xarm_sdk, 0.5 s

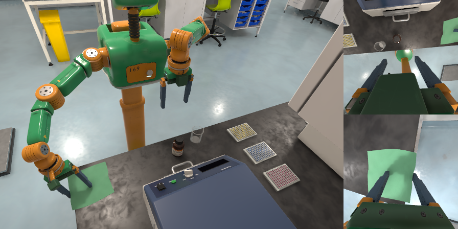R 433 -348 5, 19 28 -94, 4 -96 -27, 65. L 376 43 272, 0 0 -100, 0 -100 0, 80. Camera 846 -217 735, -63 34 -70, 41 91 7
right.set_servo_cartesian([433.3, -347.6, 5.0, -163.9, -11.0, -0.7])
right.set_gripper_position(691)
left.set_servo_cartesian([376.1, 42.8, 272.1, -180.0, 0.1, 0.2])
left.set_gripper_position(850)

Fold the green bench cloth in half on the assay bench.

right.set_servo_cartesian([432.8, -342.5, 5.5, -178.2, -7.7, 2.0])
right.set_gripper_position(584)
left.set_servo_cartesian([377.5, 41.7, 271.7, -179.9, 0.2, 0.2])
